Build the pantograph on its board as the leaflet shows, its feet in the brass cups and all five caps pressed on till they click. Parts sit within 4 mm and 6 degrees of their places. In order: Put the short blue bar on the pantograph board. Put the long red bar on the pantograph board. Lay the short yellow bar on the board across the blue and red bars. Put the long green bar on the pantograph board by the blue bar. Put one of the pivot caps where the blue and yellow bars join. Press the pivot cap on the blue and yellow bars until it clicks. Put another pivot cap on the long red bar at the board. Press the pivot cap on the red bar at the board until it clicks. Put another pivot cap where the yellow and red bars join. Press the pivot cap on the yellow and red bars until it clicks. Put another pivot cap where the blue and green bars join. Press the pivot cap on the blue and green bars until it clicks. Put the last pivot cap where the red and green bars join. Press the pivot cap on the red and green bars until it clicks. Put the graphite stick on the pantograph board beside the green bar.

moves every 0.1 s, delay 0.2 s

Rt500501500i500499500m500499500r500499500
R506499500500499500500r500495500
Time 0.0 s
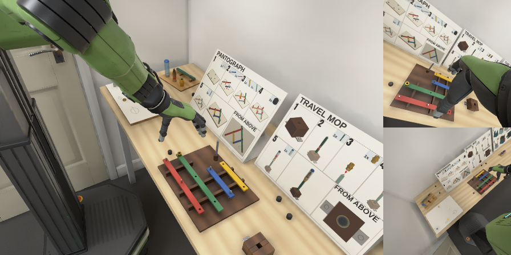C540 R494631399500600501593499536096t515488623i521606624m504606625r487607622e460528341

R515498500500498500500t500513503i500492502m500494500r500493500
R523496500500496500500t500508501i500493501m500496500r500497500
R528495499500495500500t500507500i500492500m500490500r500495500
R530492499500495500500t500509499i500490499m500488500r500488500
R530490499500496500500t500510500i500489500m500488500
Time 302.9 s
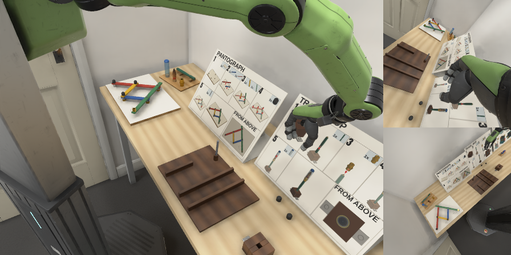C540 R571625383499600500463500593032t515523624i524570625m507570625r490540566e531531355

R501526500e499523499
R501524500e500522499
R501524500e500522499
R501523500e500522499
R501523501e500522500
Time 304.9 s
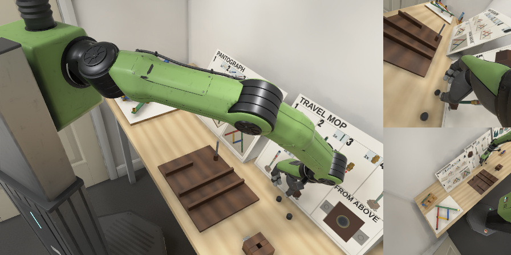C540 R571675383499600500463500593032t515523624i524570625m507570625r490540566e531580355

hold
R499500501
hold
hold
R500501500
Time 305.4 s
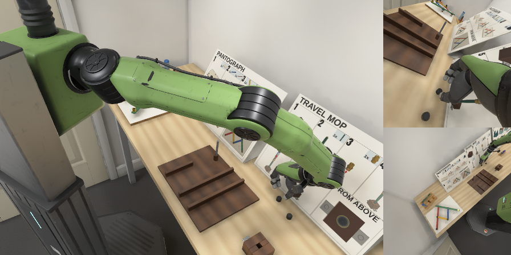C540 R571676384499600500463500593032t515523624i524570625m507570625r490540566e531581355

R500505500e500506499
R499512500e500514499
R500519500e500519499
R501521500e500521500
R500517500e500519500
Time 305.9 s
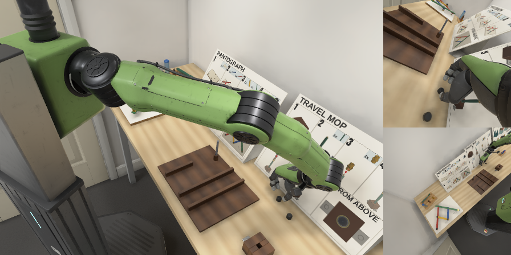C540 R571681384499600500463500593032t515523624i524570625m507570625r490540566e531586355

R500508500
hold
hold
hold
hold
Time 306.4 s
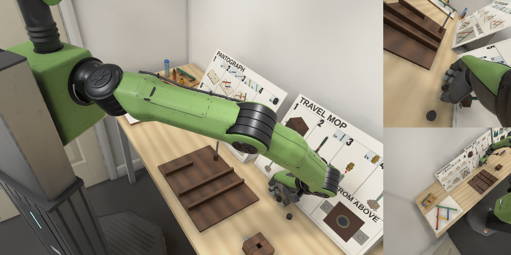C540 R572686384499600500463500593032t515523624i524570625m507570625r490540566e531590355

Rt500504500i500495500m500496500
hold
Ri500495500m500496500
Rt500503500i500495500m500496500
Rt500503500i500495500m500496500
Rt500503500i500495500m500496500
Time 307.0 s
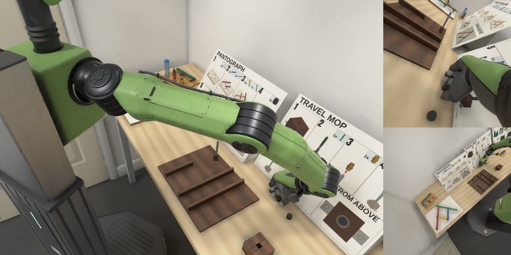C540 R571686383499600500463500593022t515527624i524564626m507565625r490540566e531590355

Rt500503500i500495500m500495500
Rt500503500i500494500m500495500
Rt500503500i500494500m500495500
Rt500499500i500494500m499500500
Rt500503499i500498499m499499499
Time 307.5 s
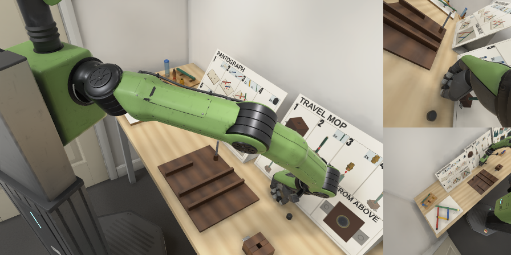C540 R571686383499600500463500593011t515531624i524556626m507559625r490540566e531590355

Rt501511497i499496498m499496498r500500498
Rt501515496i498495497m500493497r500500497
Rt501512496r500500497
Rt500511497i499495498m500492497r500500497
Rr500500497
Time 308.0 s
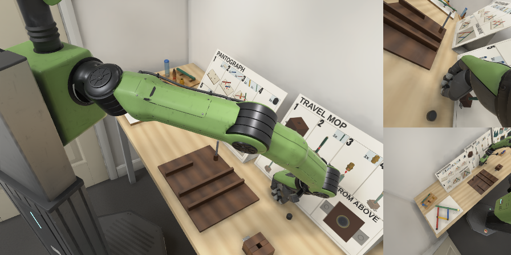C540 R572686383499600500463500593006t516534623i523552624m506558625r490540563e531590355

Rm499491496r500500497
Rr500501497
hold
Rt500507498i499498499m500495498r500500499
Rt500501500i500499500m500499500r500499501
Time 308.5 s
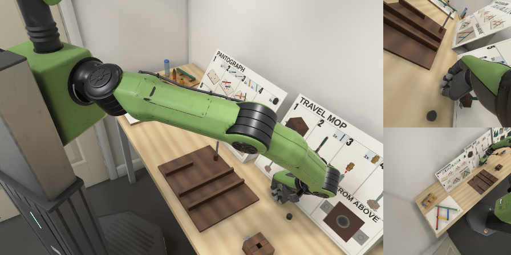C540 R571686383499600500463500593005t516534624i523551624m505558625r490541559e531590355

Rt500499500i500501500m500501500
Rt500498500i500503500m500503500
Rt500497500i500504500m500504500r500500501
Rt500494500i501510501m500507500r500500502
Rt500493500i501514501m501508500r500500504
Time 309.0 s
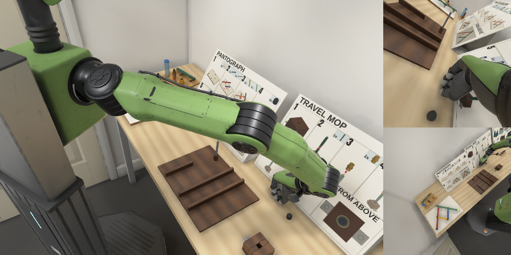C540 R571686383499600500463500593011t516531624i523554624m505561625r490540560e531590355

Rt499496500r500500504
Rr500500504
Ri500502500
hold
Ri499501500
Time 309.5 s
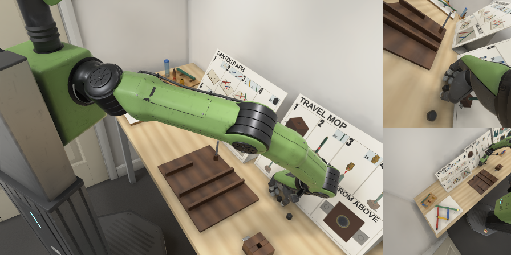C540 R571686383499600500463500593029t515525624i524568625m506569625r490540566e531590355

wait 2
R501499500
R502497500
R503496500
R503497501
R502498501
hold
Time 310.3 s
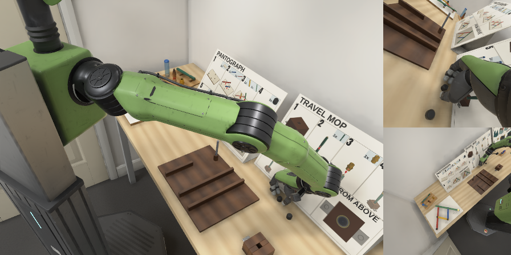C540 R573685384499600500463500593029t515525624i523569625m506569625r490540566e531590356

hold
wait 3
R500501499
hold
hold
hold
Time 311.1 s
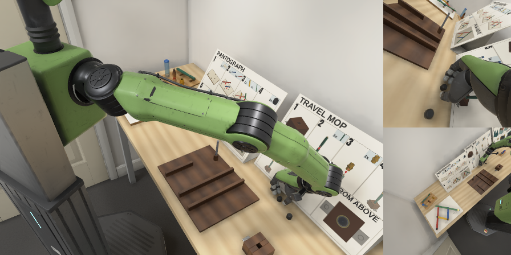C540 R573685383499600500463500593029t515525624i523569625m506569625r490540566e531591356

hold
R500501500
R500503500e500503499
R500503500
hold
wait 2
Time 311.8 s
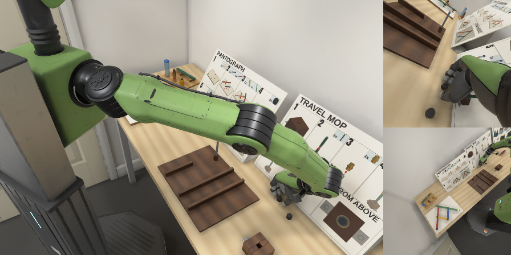C540 R573686383499600500463500593029t515525624i523569625m506569625r490540566e531592356

Rt500504500i500495500m500495500
hold
Rt500504500i500495500m500495500
Rt500504500i500495500m500495500
Ri500495500m500495500
Rt500503500i500495500m500495500
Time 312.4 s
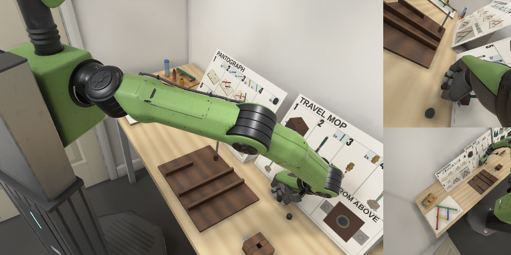C540 R573686383499600500463500593017t515530624i523562625m506563625r490540566e531592356

Rt500504500i500495500m500495500
Rt500499500m500495500
Rt500502499i500498499m500499499
Rt501511497i499496498m500497498r500500499
Rt502519494i499493497m499494496r500500497
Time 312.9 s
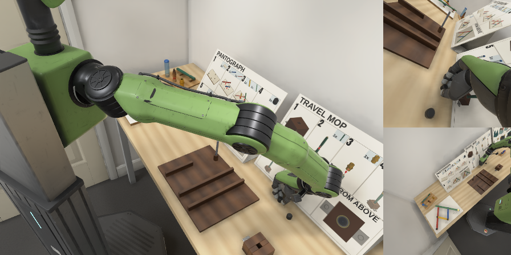C540 R573685383499600500463500593012t515530624i524557626m506557626r490540566e531592356

Rt502521493i498491497m499492496
Ri498489496m499491496r500500497
Rt502518494r500500497
hold
Rr500500497
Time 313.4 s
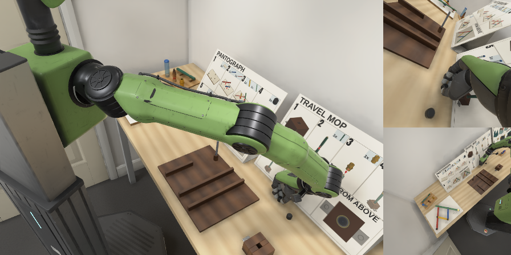C540 R573685383499600500463500593007t515535624i524557625m505556625r490540561e531592356

hold
Rr500501497
R499497500e500497499
R499491500e500491499
R500485500t501517494r500501499e500485500
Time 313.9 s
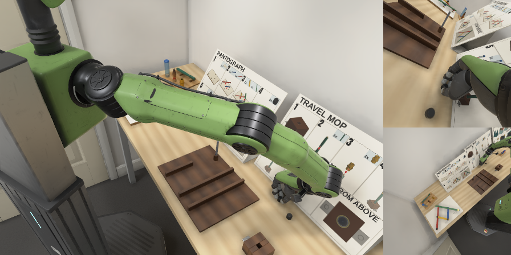C540 R573685383499600500463500593007t515535624i524557625m505556625r490541557e531591356

R500479500e500482500
R499475501e500478500
R499472501e500477500
R499474500i497489496r500501499e500477500
R499475500e500478500
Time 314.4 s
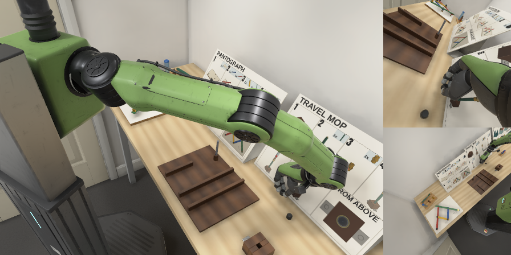C540 R573674383498600500463499593007t515535624i524557625m505556625r490542556e531581356

R498477500e500478500
R499475500e500478500
R499476500e500478500
R499477500e500478499
R498476500e500478499
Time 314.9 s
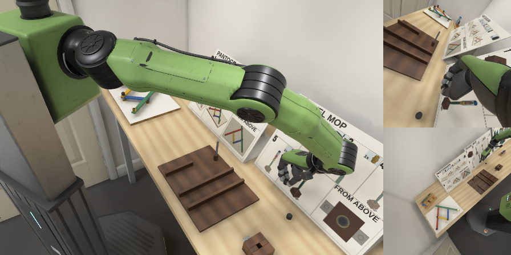C540 R573661383498600500463499593007t515535624i523558626m505556625r490543555e532568356

R498476500e500478499
R499476500e500478500
R499475500e500478500
R498476500e500478500
R498476500e500478500
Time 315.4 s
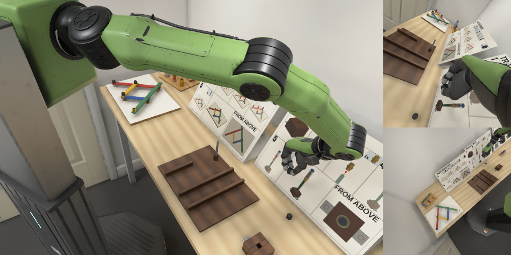C540 R573648383498600500463499593007t515535624i523558626m505556625r490543555e532556356

R498478500e500478499
R499481500e499479499
R499486500e499483499
R499492500
hold
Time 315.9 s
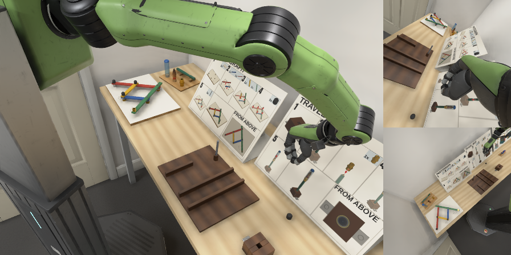C540 R573638383499600500463500593007t515535624i523558626m505556625r490543555e531544356

Rt500517494m501493497
hold
hold
hold
R496503505500501500500
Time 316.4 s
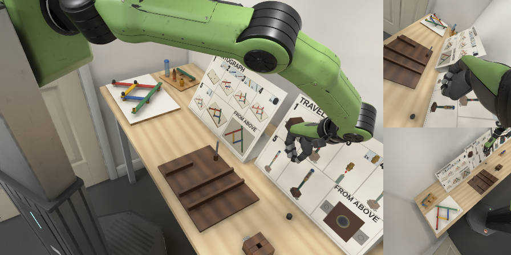C540 R573638383499600500463500593008t514534624i523557626m507557625r490543555e531544356

R493508511500503500500
R490511515500504499500
R488512517500503499500
R486512519500503500500
R485512521500504500500t503517494m499492496
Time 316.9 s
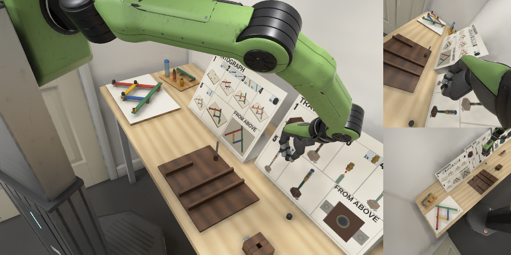C540 R569642389499600500467500595008t514534624i523557625m507557625r490543555e531543355

R484511521500504500500
R483510520500504500500
R481510521500505500500
R480509522500505500500
R480507522501505500500
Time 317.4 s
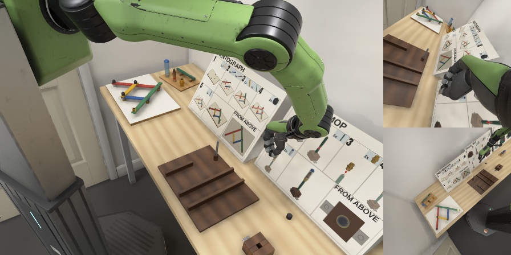C540 R560648400499600499475501597008t515534624i523557626m506556625r490543555e531543355

R480506521501504500500
R479505520500504500500
R479503519500505500500
R478501518501505500500
R478499517501504500500
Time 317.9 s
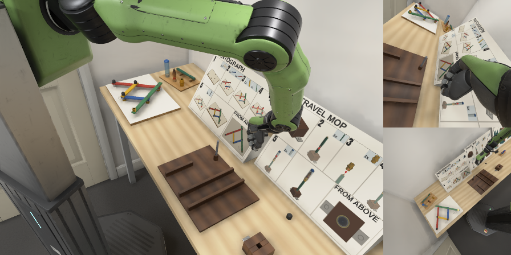C540 R549651411499600499484500599008t515534624i523557626m506556625r490543555e531543355

R478498516500504500500
R479498515500504500500
R481498512501503500500
R485498509501503500500
R491499505
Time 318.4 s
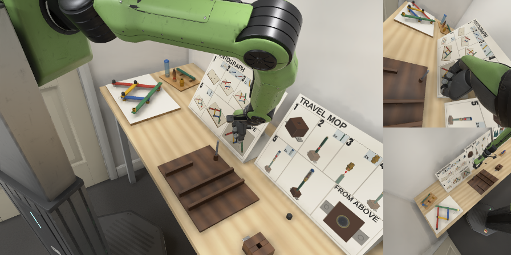C540 R538651419499600500491500600008t515534624i523557626m506556625r490543555e531543355

hold
hold
hold
B500500502
B500500508
B500500517
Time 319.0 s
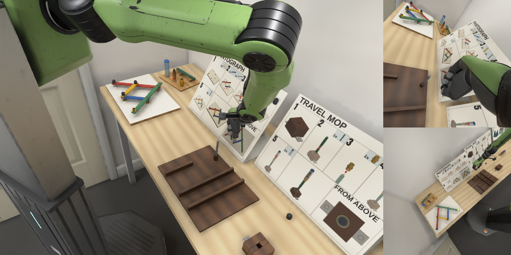C540 R536650420499600501492499600008t515534624i523557626m506556625r490543555e531543355

B500500527
R499499502 B500500536
B500500545
B500500553
B500500559
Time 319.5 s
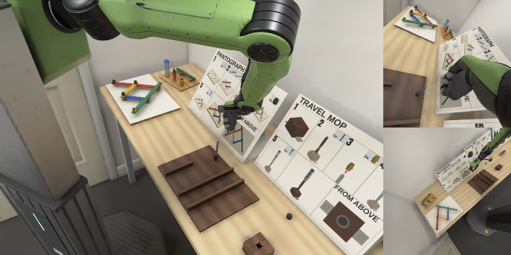C540 R532650435499600501482499598008t515534624i523557626m506556625r490543555e535543368

B500500565
B500500570
B500500575
B500500579
R499499501i498488495 B500500581
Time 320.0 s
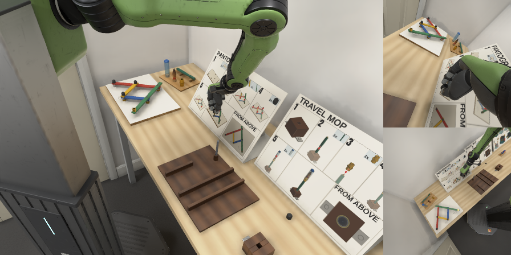C540 R518650464499600500458499591008t515534624i523557626m506556625r490543555e537543401

B500500582
B500500582
B500500582
B500500581
B500500577
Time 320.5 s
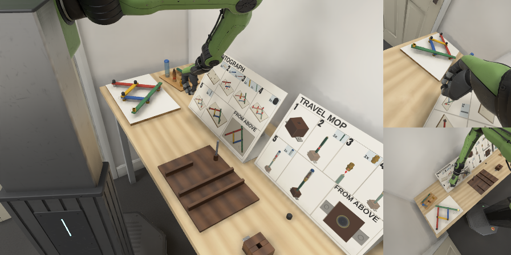C540 R492650494499600500432499574007t515534624i524557625m506556625r490543555e529543440

B500500572
R500500499 B500500568
B500500563
B500500556
B500500548
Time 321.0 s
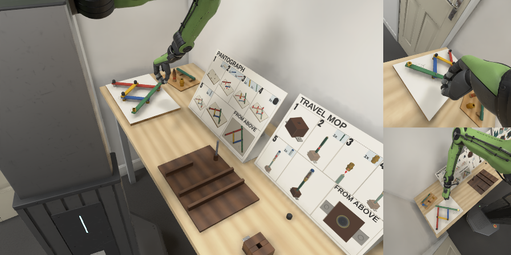C540 R462650513499600499415499553007t515534624i524557625m506556625r490543555e513543470

B500500540
R501500500 B500500531
B500500523
B500500513
R501500499
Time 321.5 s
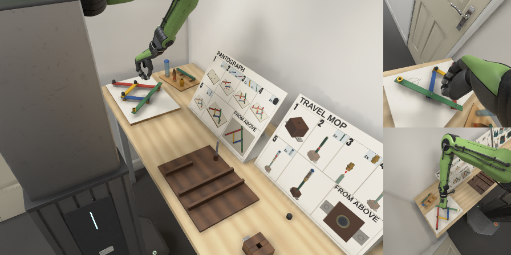C540 R445650520499600499409499541007t515534624i524557625m506556625r490543555e501543484

hold
hold
R500500500
hold
hold
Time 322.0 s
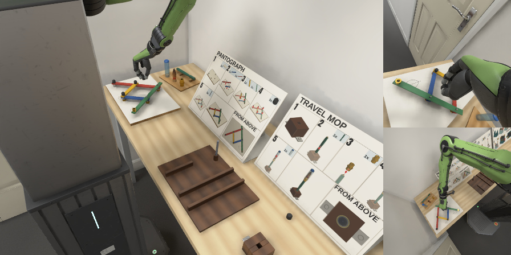C540 R444650520499600499408499540007t515534624i524557625m506556625r490543555e500543485

R500501500
R500506500e500506500
R500514500e500514500
R499522500e500520499
R499527500e501524499
R499529500t503518494e502525498
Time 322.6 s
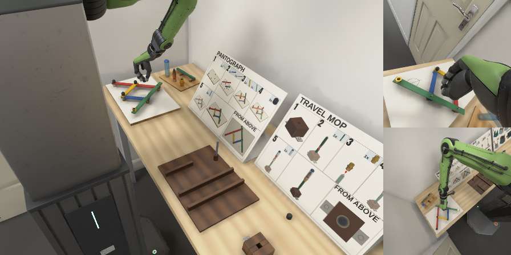C540 R445656520499600500408499540007t515534624i524557625m506556625r490543555e501548485

R499527501e501523499
R498525502e500522500
R498521502e498520502
R498513502
hold
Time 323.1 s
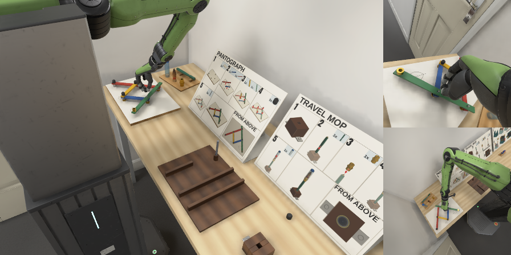C540 R445669520499600500409499540007t515534624i524557625m506556625r490543555e501561485

hold
hold
R500500499
hold
R500501499
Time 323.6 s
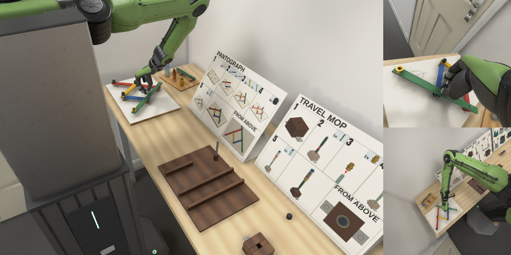C540 R445670520499600499408499540007t515534624i524557625m506556625r490543555e500562485

R501501498
R501501498
R501501498
R501501498
hold
hold
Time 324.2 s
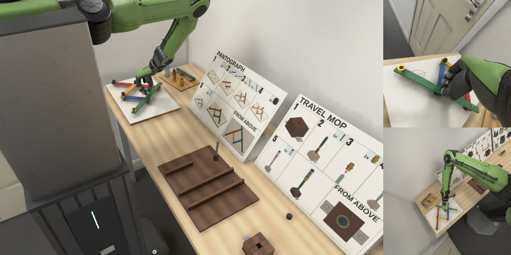C540 R445670519499600499408499540007t515534624i524557625m506556625r490543555e501563484

hold
R500502500
R500507500e500507500
R500510500e500511500
R500509500
R500504500t503518493m500494497
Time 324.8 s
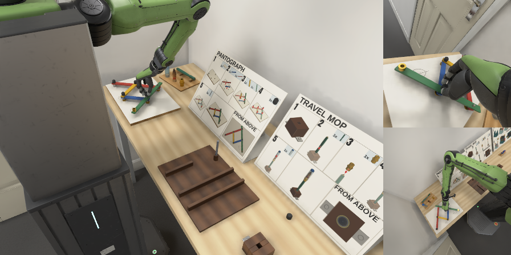C540 R445673519499600499408499540007t515534624i524557625m506556625r490543555e501565484

hold
hold
hold
hold
Rt501510497i499493498m499496499
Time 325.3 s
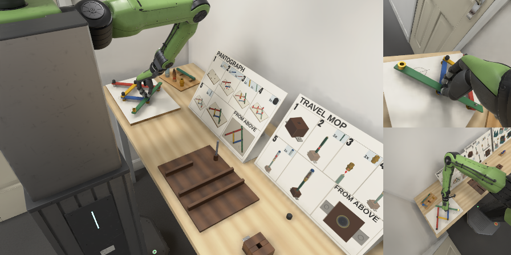C540 R445674519499600499408499540007t516534624i524557625m507556625r490543555e501566484

Rt500501500i500499500m500499500
Rt500499500i500501500m500501500
Rt500498500i499503500m501503500
Rt500497500i500504500m500504500
Rt500493500i500508500m500509500r500499502
Rt500492500i500509500m500510500r500499505
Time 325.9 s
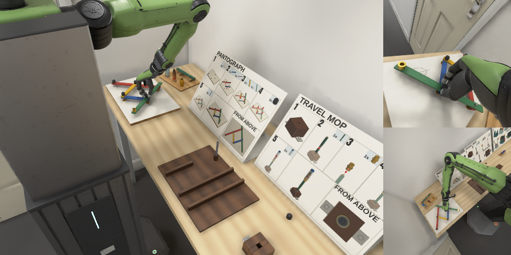C540 R445674519499600499408499540013t515531624i524560626m507559625r490543555e501566484

Rt500496500i500506500m500507500r500499505
Rr500499505
Rr500499505
Rr500499505
hold
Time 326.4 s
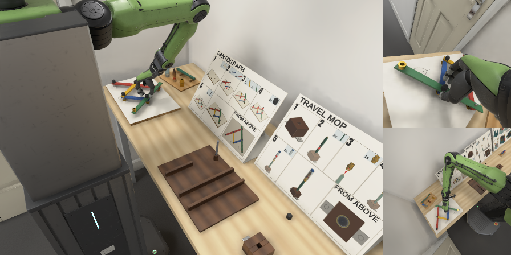C540 R445674519499600499408499540029t515525624i524569626m507569625r490541562e501566484

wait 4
R499499500
hold
hold
hold
R500498499
R500493499e500493500
R500487500e500487500
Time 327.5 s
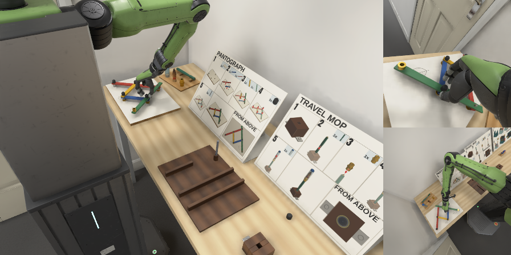C540 R445674519499600499408499540029t515525624i524569626m507569625r490540566e501566484

R500486500e500486500
R500491500
hold
hold
hold
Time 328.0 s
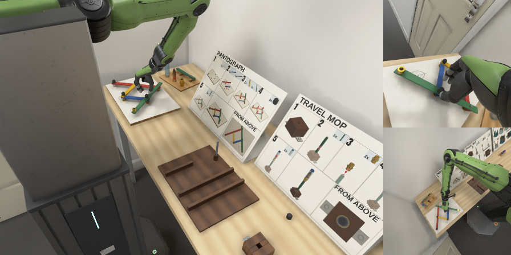C540 R445668519499600499408499540029t515525624i524569626m507569625r490540566e501561484

Rt508503501i500507500m500502501
Rt533519495i502527499m500516503r500499510
Rt548538482i503553488m499543502r498514540
Rt541554465i502557477m498569484r494560552
Rt511558457i500543475m498562474r493595524
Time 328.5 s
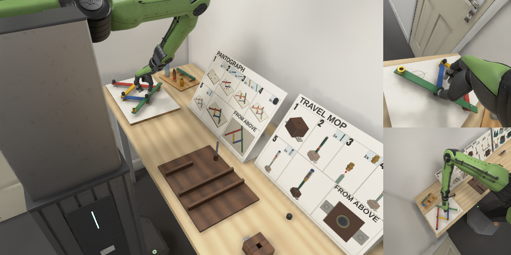C540 R445669519499600499408499540034t539535623i525588626m507580628r490539574e501561484

Rt490542468r495586488
Rt491518485i500508492m499512490
Rt493504498i498496504m499500500
Rt497491507i492471522m499475516r500489509
Rt491477513i491439529m499422515r503440521
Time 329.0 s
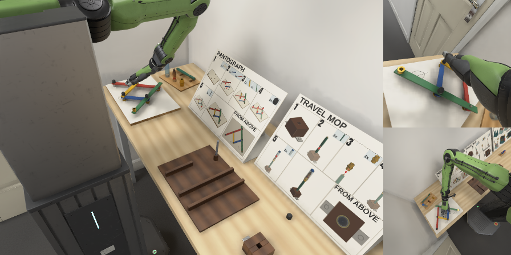C540 R445669519499600499408499540031t561601576i526642599m504651604r483643600e501561484

Rt481463510i494423519m502402478r506405493
Rt469456498i498442504m503430454r507419458
Rt473466492m503474462r501462453
Ri500491498r501493472
Rt494495496i500496499m500498493r501499492
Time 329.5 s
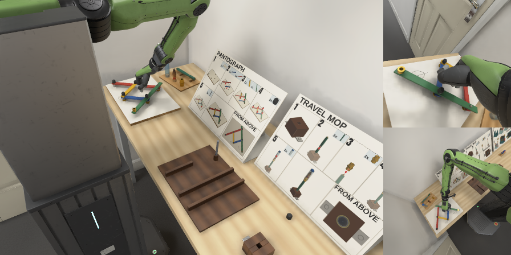C540 R445669519499600499408499540000t533557586i516558627m506546585r489542584e501561484

Rt498498499i500496499m500499495r500500495
Ri501496499
R500500499i501496499
R501500500
hold
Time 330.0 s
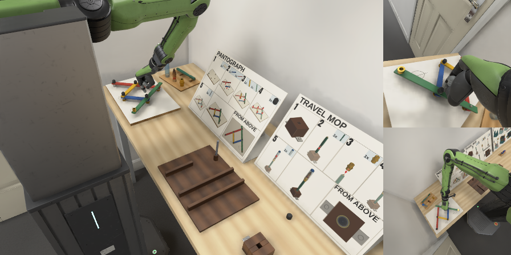C540 R445669519499600499408499540000t522545581i517550625m506543574r490540567e501561484

hold
R501500500
hold
R500500500
hold
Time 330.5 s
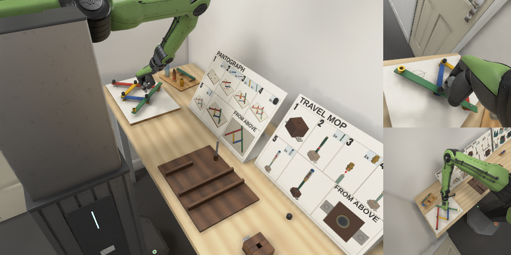C540 R445669519499600499408499540000t521545581i518548625m506543574r490540566e501561484

hold
R500501500
R500505500e500505500
R500510500e500510500
R500511500e500511500
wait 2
Ri499504501
